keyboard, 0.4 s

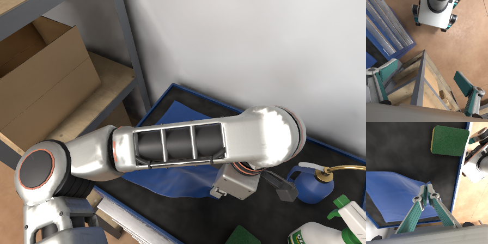R 52 548 197, -21 98 6, -39 -3 -92, 4. L -452 444 107, 0 100 0, -97 0 -24, 144. Camera 659, -4 81 58, 100 5 0

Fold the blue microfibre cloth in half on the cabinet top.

R> d18 r14 w47 x4
